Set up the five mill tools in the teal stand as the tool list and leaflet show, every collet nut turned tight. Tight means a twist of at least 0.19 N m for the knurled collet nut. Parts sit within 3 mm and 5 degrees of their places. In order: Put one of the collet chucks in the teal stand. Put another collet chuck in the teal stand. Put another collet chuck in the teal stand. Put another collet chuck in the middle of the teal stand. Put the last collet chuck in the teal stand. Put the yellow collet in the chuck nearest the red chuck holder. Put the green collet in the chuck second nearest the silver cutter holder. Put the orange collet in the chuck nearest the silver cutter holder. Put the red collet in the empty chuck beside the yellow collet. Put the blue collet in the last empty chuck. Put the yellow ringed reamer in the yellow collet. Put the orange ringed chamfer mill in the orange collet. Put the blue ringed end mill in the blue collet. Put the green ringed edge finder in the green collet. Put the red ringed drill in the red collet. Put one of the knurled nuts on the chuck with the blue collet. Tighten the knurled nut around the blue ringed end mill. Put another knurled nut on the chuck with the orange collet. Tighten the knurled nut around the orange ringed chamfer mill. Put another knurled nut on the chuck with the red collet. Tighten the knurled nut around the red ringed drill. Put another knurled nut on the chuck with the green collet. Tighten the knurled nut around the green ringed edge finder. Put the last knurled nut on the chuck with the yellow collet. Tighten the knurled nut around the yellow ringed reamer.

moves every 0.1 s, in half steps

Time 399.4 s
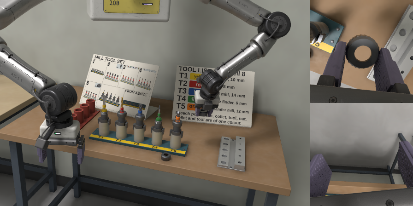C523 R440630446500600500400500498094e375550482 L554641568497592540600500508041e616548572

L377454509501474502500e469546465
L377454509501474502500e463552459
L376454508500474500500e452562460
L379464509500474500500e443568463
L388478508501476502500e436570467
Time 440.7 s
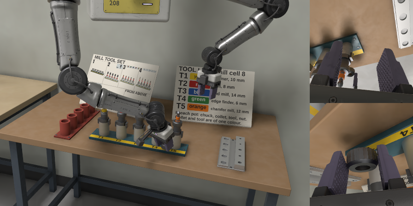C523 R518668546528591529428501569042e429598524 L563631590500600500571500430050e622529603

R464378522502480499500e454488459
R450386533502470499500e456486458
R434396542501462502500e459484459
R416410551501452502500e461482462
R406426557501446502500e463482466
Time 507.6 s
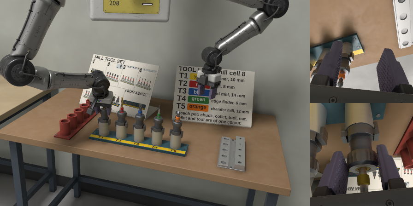C523 R449655587509592539403500522041e380590524 L563631590500600500571500430050e622529603

R498500501500528500500
R505500497499466498500
R507500501499418498500e590518436
R511500499500392500500
R506500499501390502484
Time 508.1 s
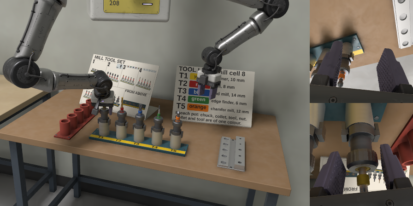C523 R449655587496592540401501488050e391592517 L563631590500600500571500430050e622529603

R503498501501424502500e594508463
R500500500501474502500
R496500500501536502500
R495500498500582500500e400490538
R494500501500608500500
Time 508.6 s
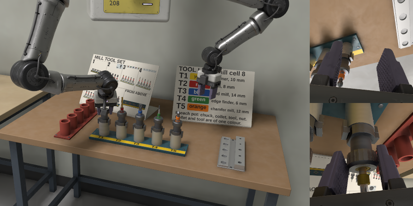C523 R449655587494591540401500483042e393592517 L563631590500600500571500430050e622529603

R494500501500610500508e377480576
R496500500500576500500
R499500498499528498500
R502500499500468500500
R506500499500418500500e593516436
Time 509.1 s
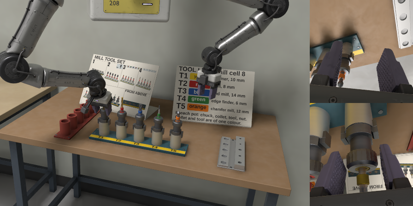C523 R448655588511591539403500526050e379590525 L563631590500600500571500430050e622529603

R511500499500392500500
R508500498498390501484e637514437
R501500502499426503500e596508462
R500500500501472502500
R496500500501524502500
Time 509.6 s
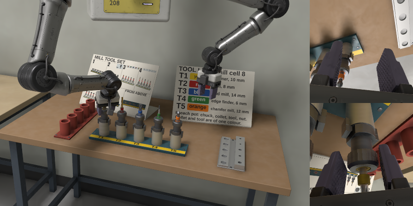C523 R450655587483591537410500457043e403593513 L564631590500600500571500430050e622529602

R496500497500558500500
R496500500500550500500
R498500501500524500500
hold
R500500500500504500490
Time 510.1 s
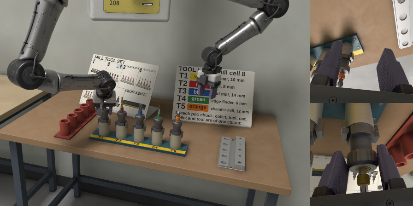C523 R449655587494591540401500485042e392592517 L563631590500600500571500430050e622529602

hold
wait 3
R500498500500502500514
R500498500500496500508e509500491
R503498501500464500500e549504477
R503498501500434500490
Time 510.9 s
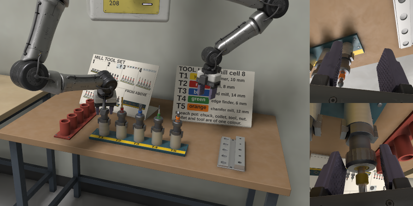C523 R449655587488591538405500469048e396592515 L563631590500600500571500430050e622529603

R506498499500446500486
R502500499500482500500
R496500500500540500500e454496512
R496500500500588500500
R493500499500614500500e365484562
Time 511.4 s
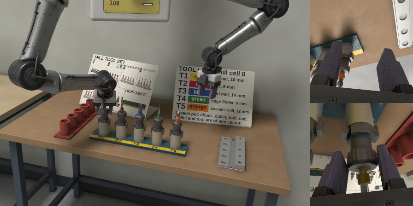C523 R449655587497591540400500491043e394592516 L563631590500600500571500430050e622529603

R494500501499614498514
R496500500500578500508
R497500502500528500500
R505502497499464498500e541508468
R509500500499414498500
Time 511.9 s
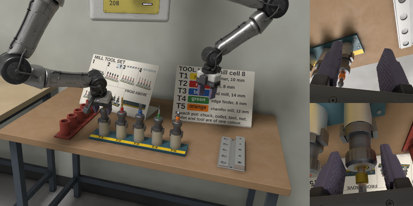C523 R449655588508591540401501517051e379590525 L563631590500600500571500430050e622529603

R510500497498386501500e635520422
R505500502499386503484e643514436
R502500499501420502500
R500500500501472502500
R497500499500536500500
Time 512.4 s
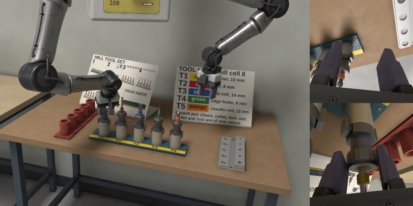C523 R450655587483592536410500457041e404592512 L563631590500600500571500430050e622529602

R496500500500586500500e393492537
R493500499500614500490
R495500498500614500514e371478577
R496500500500578500507
R498500501500528500500
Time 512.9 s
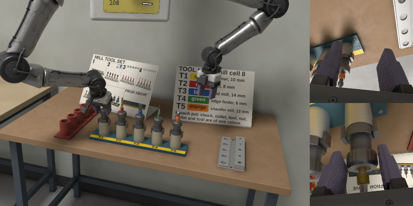C523 R448655587514591538406500534049e377589526 L563631590500600500571500430050e622529602

R502500499500466500500e536508471
R507500501500416500500
R511500499499386498500e634520425
R507498501500386500485e643514436
R502500499499422503500
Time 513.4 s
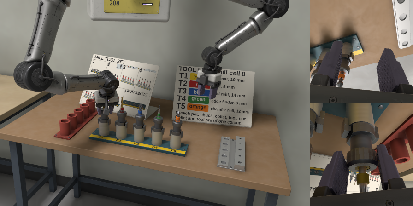C523 R450655587484592537409501459042e400592514 L563631590500600500571500430050e622529603

R502500499501472502500
R499500498500536500500
R497500499500586500500e395490538
R495500498500614500490
R493500499502614499514e370480575
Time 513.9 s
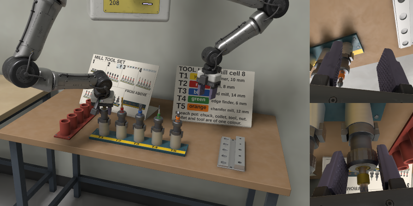C523 R449655587501591540400500502043e387591519 L563631590500600500571500430050e622529602

R496500500500578500508
R497500499500528500500
R503500498499466498500
R506500499500416500500e595516435
R511500499500388500500
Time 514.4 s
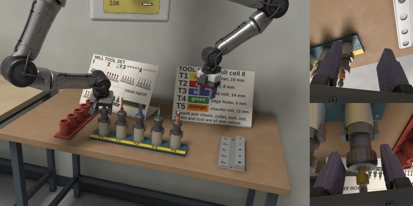C523 R449655587499591541400501497051e385591520 L563631590500600500571500430050e622529603

R507500501500386500484e642514439
R501500502499422503500
R500500500499472503500
R498500501500536500500
R496500500500586500500e394490536
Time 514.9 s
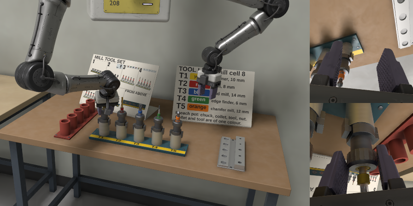C523 R450655587489592539404500472041e401592513 L563631590500600500571500430050e622529603

R493500499500612500490
R493500499500614500514e371480577
R496500500500578500507
R497500499498534501500
R499500498498510501500
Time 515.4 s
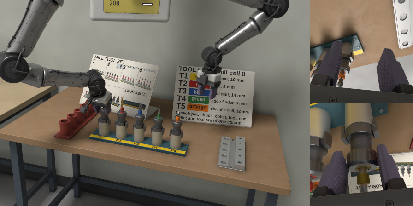C523 R448655587515591538407500536044e376589527 L563631590500600500571500430050e622529603

hold
R500500500500502500500
hold
hold
hold
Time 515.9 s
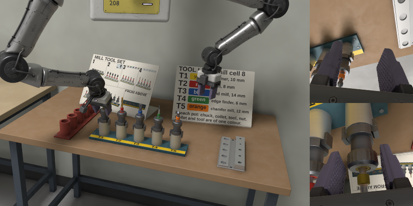C523 R448655587515592537407500537050e376589527 L563631590500600500571500430050e622529603

hold
hold
R503500501500454500500
R507500501500408500500e604518428
R511500496500384500500
R508500498501386502485e643514436
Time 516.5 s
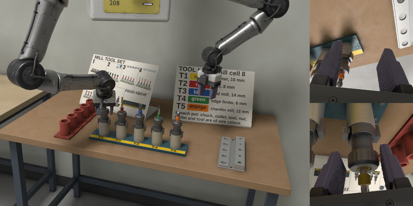C523 R450655587491592539403501476050e392592517 L564631590500600500571500430050e622529602

R501500502501420502500e603508463
R502500499500472500500
R495500498500536500500
R493500499500586500500e393490537
R494500501500614500500
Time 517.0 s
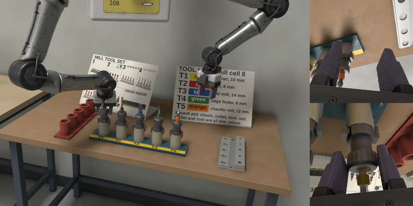C523 R449655587497591540400500491043e395592515 L563631590500600500571500430050e622529603

R494500501500614500508e369480578
R496500500500578500500
R499500498500528500500
R503498498500464500500e539508467
R506498499500414500500
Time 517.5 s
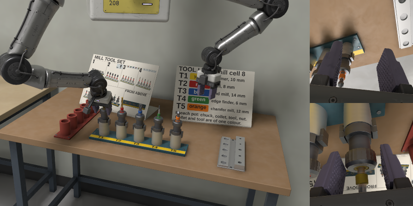C523 R449655588507591540401500517050e380590524 L563631590500600500571500430050e622529602

R510500497497388499500e636518424
R507500501500386500484e646512437
R504500500501422502500
R500500500501472502500
R494500501501536502500
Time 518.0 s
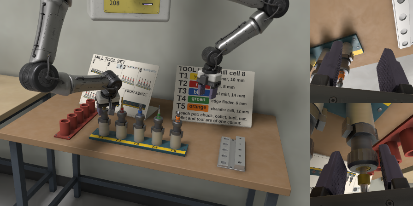C523 R450655587483591537410500457043e405592512 L563631590500600500571500430050e622529602

R493500499500586500500e393492537
R493500499500614500500
R494500501500614500508e371480577
R496500500499576498500
R499500498499528498500
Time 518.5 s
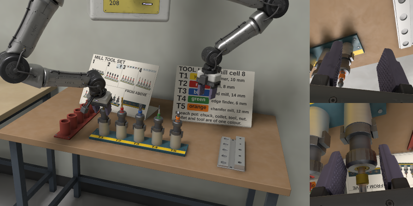C523 R448655588514591538406500534050e378589525 L563631590500600500571500430050e622529602

R505500497500464500500
R508500498498414501500e598518434
R511500499498386501500e638520423
R507500501500386500484e644514438
R503500501501422502500
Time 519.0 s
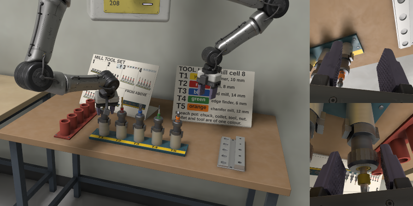C523 R450655587485592537409501459050e400592513 L563631590500600500571500430050e622529603

R500500500501472502500
R494500501501536502500
R493500499500586500500e393492537
R491500500499612498500
R494500501499614498508e368480576
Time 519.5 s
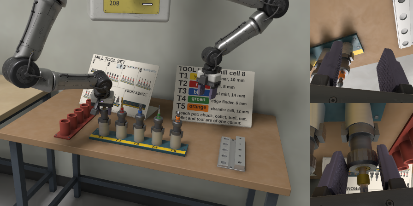C523 R449655587505591540401500512042e388591519 L563631590500600500571500430050e622529603

R496500500500578500500
R499500498500528500500
R505500497499464498500
R507500501499414498500e596516435
R509500500500388500500
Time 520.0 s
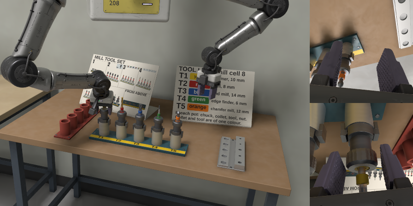C523 R449655587500592540400501496050e386591520 L563631590500600500571500430050e622529603

R509500500501386502484e645514439
R503500501499422503500e602506466
R500500500498472501500
R494500501500536500500
R494500501502586499500e392492536
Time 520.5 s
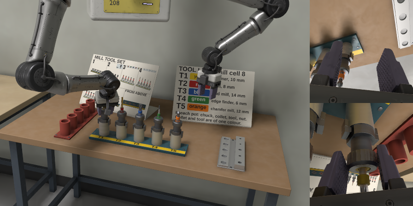C523 R450655587486592537407500463042e402592513 L564631590500600500571500430050e622529602

R492500502502614499500
R493500499500614500508e368480576
R495500498500578500500
R499500498500528500500
R502500499500466500500
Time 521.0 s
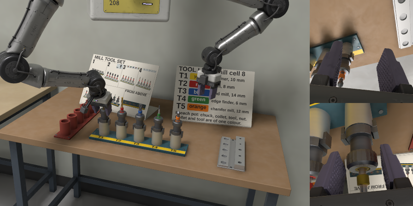C523 R448655587513591538405500532050e377589526 L563631590500600500571500430050e622529602

R507500501500416500500e598518434
R512500500500388500500
R508500498500384500484e646514437
R503500501501420502500e604506465
R499500498499472503500
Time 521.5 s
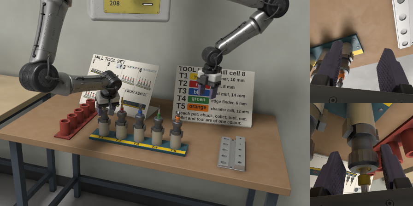C523 R450655587482591536411501454049e405592511 L564630590500600500571500430050e622529603

R496500500501536502500
R494500501500586500500e391492538
R492500502500612500500
R494500501500614500508e368480576
R495500498500578500500
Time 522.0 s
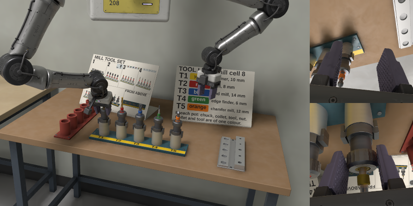C523 R449655588512591539404500530042e381590523 L563631590500600500571500430050e622529602

R499500498497528499500
R503500498498464501500
R506500499498414501500e600516433
R511500499500388500500
R507500501500386500484e644512438
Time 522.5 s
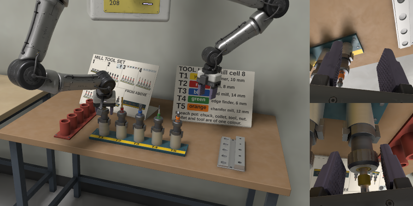C523 R450655587491592539403501476050e393591516 L564631590500600500571500430050e622529602

R503500501501422502500
R501500497501470502500e525506500
R496498500501528502500
R494498501500564500500
R496500500499554498500
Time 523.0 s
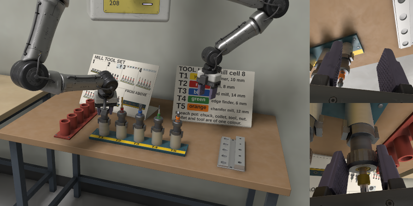C523 R449655587492591540402500479042e396592516 L563631590500600500571500430050e622529603

R497500499499526498500
R499500498500510500500
hold
R500500500500502500490
hold
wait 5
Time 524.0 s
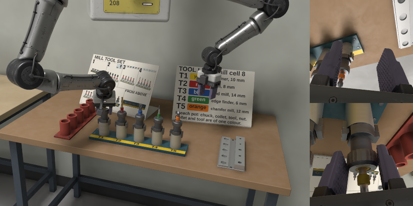C523 R449655587494591540401500485042e391592518 L563631590500600500571500430050e622529602

R499500498500516500500
R497500499500528500500
R497500499500524500500
hold
hold
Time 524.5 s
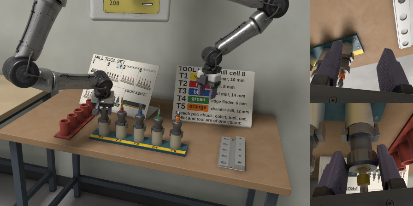C523 R449655587500591541400500498043e387591520 L563631590500600500571500430050e622529602

R499500498500516500500
R497500499500528500500
R498500501500524500500
hold
hold
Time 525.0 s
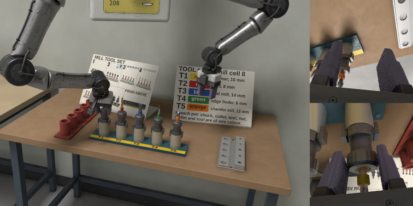C523 R449655587505591540401500512042e382590523 L563631590500600500571500430050e622529602

R500500500500516500500
R498500501500528500500
R498500501500522500500
hold
hold
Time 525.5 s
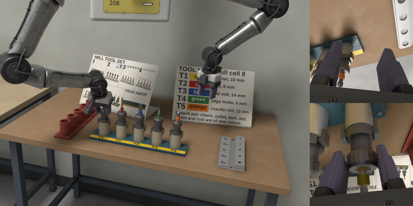C523 R449655587510591539403500524041e378590526 L563631590500600500571500430050e622529602

hold
R499500498500518500500e486496508
R499500498500530500500
R498500501500524500500
hold
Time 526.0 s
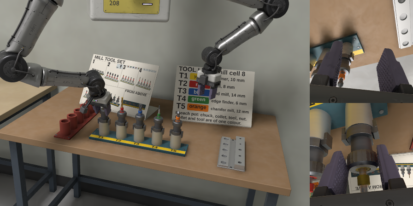C523 R448655587515591538407500536042e375589529 L563631590500600500571500430050e622529603

R501500502500504500500
hold
R501500502500502500514
R501500502500502500509
hold
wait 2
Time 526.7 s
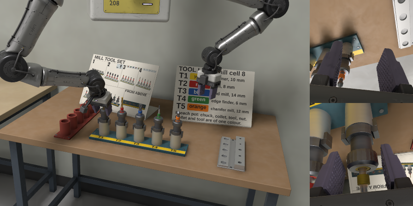C523 R448655587515591537407500537051e375589529 L563631590500600500571500430050e622529603

R499500498500502500500
hold
hold
hold
R499478494
R496452489
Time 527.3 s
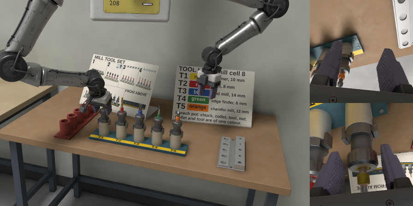C523 R448654587516591537407500537051e374588529 L563631590500600500571500430050e622529603

R496420489e482484485
R502396499e488488491
R515392515495500503500e510508510
R529408527489500504500e536532532
R535442531487500505500e552542540
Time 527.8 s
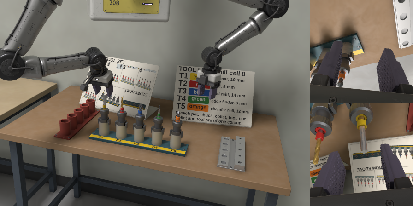C523 R450630588514593534407501537051e374589530 L563631590500600500571500430050e622529602

R533472530487500505500e555538540
R529490527485500506500
R523494521480500509540
R494490494470500512540
R465486467463500516540
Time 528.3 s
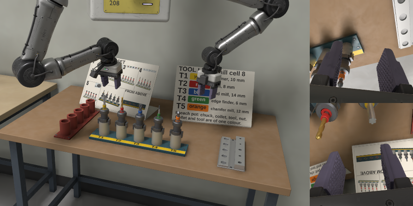C523 R456625593507598517407501537051e386597540 L564631590500600500571500430050e622529602

R450486457468500513540
R458492462480500509536e464486506
R475496475489500504500e468488509
R489500492
hold
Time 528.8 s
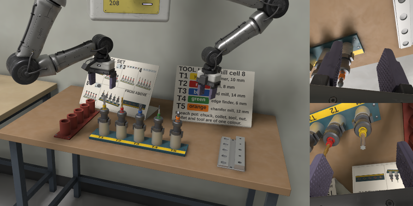C523 R447623585500600500407500537089e380594541 L563631590500600500571500430050e622529603

R500500500
hold
hold
hold
hold
